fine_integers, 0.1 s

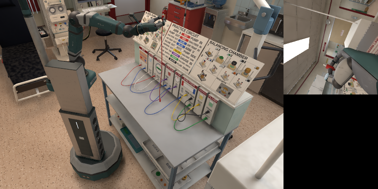R 38 -648 1641, 51 -74 43, -80 -60 -8, 1, tips 18 35 105, 19 56 108, 7 46 63. Base. Camera -1048 -768 1978, 75 18 -64, 23 -97 0
3786,-64812,164096,11852,-6878,19738,87,1765,3509,10550,1851,5630,10809,662,4561,6265,0,0,0

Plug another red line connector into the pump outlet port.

-1248,-67595,163212,11430,-7237,19200,0,2060,5327,9516,2273,3884,9630,664,4559,6275,-1,-1,0
